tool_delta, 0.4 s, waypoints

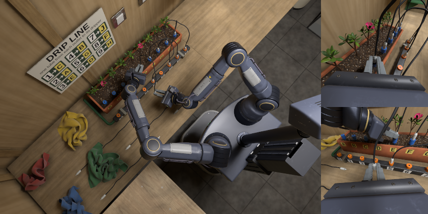R -20 1192 338, -78 50 38, 44 0 90, 11. L -115 1181 489, 20 49 84, 97 0 -24, 11. Base. Camera 1307, 0 98 21, 100 0 0

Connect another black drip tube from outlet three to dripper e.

R500500500500500500489 L502500499499499500489 B500500500
